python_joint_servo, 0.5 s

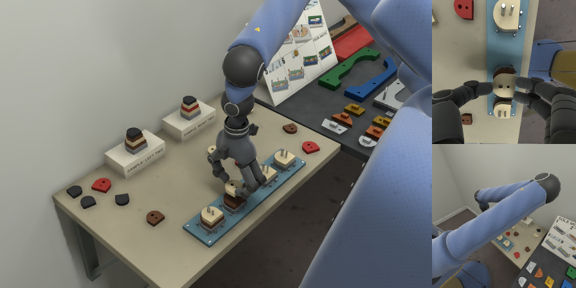R joints 110 21 -109 135 -69 6 19, 494 -15 82, -1 0 -100, -100 -4 1, 37, tips 0 -31 159, 15 28 160, -15 28 161. Torso joints 630. Base. Camera -119 675 967, 55 -55 -63, -71 -71 1
arm.servo_j([1.924, 0.374, -1.898, 2.351, -1.203, 0.105, 0.326])
arm.gripper.move(0.037)
arm.move_thumb(0.000, -0.031, 0.159)
arm.move_index(0.015, 0.028, 0.160)
arm.move_middle(-0.015, 0.028, 0.161)
torso.move(0.630)
base.move(0.000, 0.000, 0.000)

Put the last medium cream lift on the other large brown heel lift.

arm.servo_j([1.917, 0.368, -1.900, 2.345, -1.203, 0.100, 0.326])
arm.gripper.move(0.022)
arm.move_thumb(0.000, -0.023, 0.155)
arm.move_index(0.015, 0.022, 0.158)
arm.move_middle(-0.015, 0.021, 0.158)
